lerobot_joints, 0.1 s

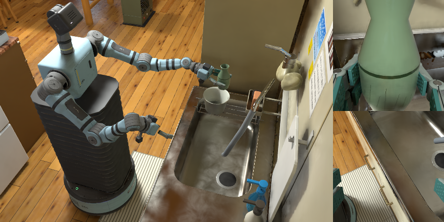R joints 50 11 85 50 -107 -42, 542 -140 990, 33 61 -73, 88 -47 0, 120. L joints 60 10 41 49 -28 -44, 764 246 1031, 96 -21 -16, -21 -98 0, 65. Torso joints 302. Camera 880 -1049 2054, -23 68 -70, 95 31 -2
{"right_j1.pos": 50.1, "right_j2.pos": 11.4, "right_j3.pos": 84.9, "right_j4.pos": 50.3, "right_j5.pos": -107.1, "right_j6.pos": -41.5, "right_grip.pos": 100, "left_j1.pos": 59.9, "left_j2.pos": 9.6, "left_j3.pos": 41.0, "left_j4.pos": 49.3, "left_j5.pos": -28.2, "left_j6.pos": -43.8, "left_grip.pos": 54, "t1.pos": 302.3}

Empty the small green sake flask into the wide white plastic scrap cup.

{"done": true}
